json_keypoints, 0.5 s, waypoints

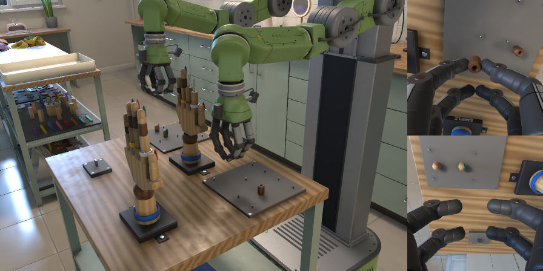R 569 -166 949, 9 4 -99, -10 99 3, 26, tips 19 -21 130, 18 21 130, -18 21 130, -18 -20 130. L 548 180 878, 0 -1 -100, -15 99 -1, 11, tips 18 13 147, 18 -14 147, -18 -7 144, -18 8 144. Base. Camera 1010 800 1269, -48 -78 -40, -84 54 -5
{"right": {"points": [558.4, -171.1, 1068.1, 571.8, -189.0, 948.0, 567.2, -143.1, 949.5], "thumb": [18.8, -21.0, 130.4], "index": [18.4, 21.2, 130.3], "middle": [-18.4, 20.5, 130.3], "ring": [-18.4, -20.3, 130.3]}, "left": {"points": [547.5, 180.6, 998.3, 545.3, 195.3, 878.2, 550.1, 164.5, 878.4], "thumb": [18.4, 12.9, 146.6], "index": [18.4, -14.3, 146.7], "middle": [-18.4, -7.4, 144.2], "ring": [-18.4, 8.4, 144.2]}, "base": [0.0, 0.0, 0.000]}

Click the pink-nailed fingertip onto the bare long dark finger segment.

{"right": {"points": [547.7, -222.2, 1004.6, 576.0, -223.5, 885.8, 541.8, -192.3, 886.3], "thumb": [18.8, -20.9, 130.4], "index": [18.4, 21.3, 130.2], "middle": [-18.4, 20.7, 130.4], "ring": [-18.4, -20.5, 130.4]}, "left": {"points": [559.5, 126.0, 1121.4, 553.4, 133.7, 1001.4, 564.4, 116.9, 1001.4], "thumb": [18.4, 7.9, 144.8], "index": [18.4, -6.5, 144.0], "middle": [-18.4, -7.1, 144.0], "ring": [-18.4, 8.1, 144.1]}, "base": [-0.1, 0.1, -0.001]}
